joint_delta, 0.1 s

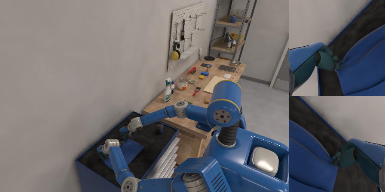R joints 68 35 -79 66 -133 51 -116, 727 -118 979, 0 0 -100, 100 -4 0, 2, tips 15 34 125, 21 51 126, 5 51 126. L joints 51 21 -39 62 26 -61 37, 734 99 979, 0 0 -100, -100 4 0, 0, tips 15 -35 126, 22 -49 125, 4 -51 126. Torso joints 770. Base. Camera 18 738 2059, 45 -72 -53, -84 -54 2

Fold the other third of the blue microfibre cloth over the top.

R504507501513502508502498t502514496i499492497m500496498 L499504501512501491502500t501482495i499508497m501506497 B500500500
